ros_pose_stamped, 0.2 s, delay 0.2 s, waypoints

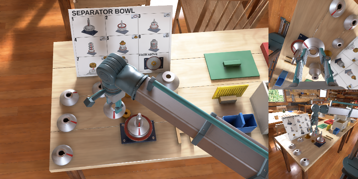R 645 -522 983, 1 0 -100, 54 -84 0, 36. Camera 652 -24 1942, -8 -50 -86, -99 11 2
pose: {position: {x: 0.6449, y: -0.5225, z: 0.9831}, orientation: {x: 0.960, y: 0.280, z: 0.002, w: 0.002}}
gripper: {position: 0.0365}

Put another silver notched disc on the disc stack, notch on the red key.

pose: {position: {x: 0.5679, y: -0.4881, z: 1.0324}, orientation: {x: 0.948, y: 0.320, z: 0.000, w: 0.001}}
gripper: {position: 0.0000}
